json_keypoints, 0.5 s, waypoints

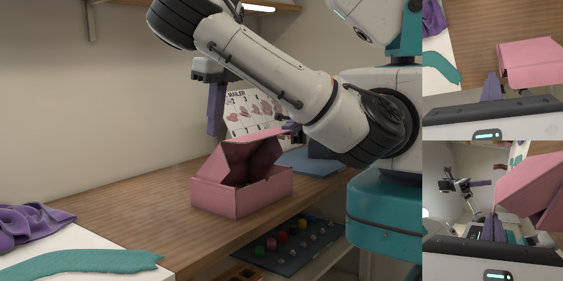R 382 -91 192, -28 96 1, -4 1 -100, 2. L 425 161 227, 20 0 -98, -3 -100 -1, 0. Base. Camera -168 806 380, 67 -72 -20, -74 -67 -4
{"right": {"points": [415.4, -206.3, 190.7, 382.6, -91.1, 203.3, 381.8, -91.0, 181.6]}, "left": {"points": [400.7, 161.0, 344.6, 424.2, 150.9, 226.9, 424.8, 170.9, 227.0]}, "base": [0.0, 0.0, 0.000]}

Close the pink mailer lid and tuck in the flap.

{"right": {"points": [409.4, -205.9, 180.3, 374.7, -90.6, 178.9, 380.3, -90.9, 159.7]}, "left": {"points": [412.3, 139.4, 345.1, 428.4, 128.8, 226.2, 429.1, 149.3, 226.2]}, "base": [0.1, 0.0, 0.000]}
